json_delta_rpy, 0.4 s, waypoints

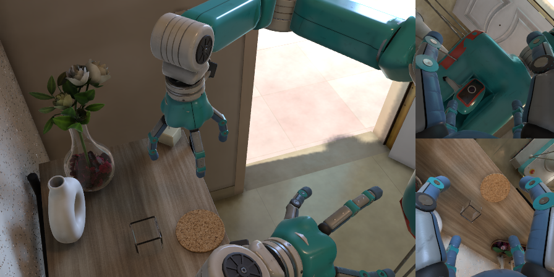R 419 -398 211, -1 0 -100, -1 100 0, 111, tips 0 -62 124, 62 0 124, 0 62 124, -62 0 124. L 289 -127 278, -87 -28 -40, 28 -96 6, 126, tips 0 71 123, 71 0 123, 0 -71 123, -71 0 123. Camera 550 101 774, -22 -65 -73, -95 32 0

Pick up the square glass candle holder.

{"right": {"position": {"x": 60.1, "y": 22.0, "z": -40.0}, "rotation": {"roll": 0.1, "pitch": -0.3, "yaw": -0.8}, "grip": 0.73, "thumb": {"thumb_x": 0.0, "thumb_y": 9.2, "thumb_z": -0.4}, "index": {"index_x": -9.9, "index_y": 0.0, "index_z": -0.5}, "middle": {"middle_x": 0.0, "middle_y": -9.9, "middle_z": -0.5}, "ring": {"ring_x": 9.9, "ring_y": 0.0, "ring_z": -0.5}}, "left": {"position": {"x": -3.2, "y": -9.5, "z": 50.0}, "rotation": {"roll": -0.4, "pitch": 33.9, "yaw": 3.2}, "grip": 0.77, "thumb": {"thumb_x": 0.0, "thumb_y": -15.2, "thumb_z": 0.1}, "index": {"index_x": -20.2, "index_y": 0.0, "index_z": 0.2}, "middle": {"middle_x": 0.0, "middle_y": 20.2, "middle_z": 0.2}, "ring": {"ring_x": 20.2, "ring_y": 0.0, "ring_z": 0.2}}}
